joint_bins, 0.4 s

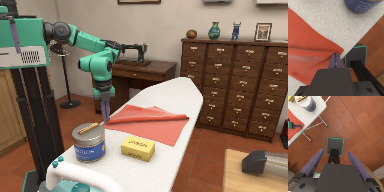R joints 129 25 -85 112 131 -96 91, 330 6 1199, 0 0 -100, 0 -100 0, 80. L joints 18 69 -29 118 68 -91 35, 405 325 907, 0 0 -100, -2 -100 0, 3. Torso joints 810. Camera 1132 210 1309, -86 34 -38, 37 93 0

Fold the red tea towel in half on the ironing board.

128 128 128 128 128 128 128 255 133 120 123 122 124 125 127 82 128
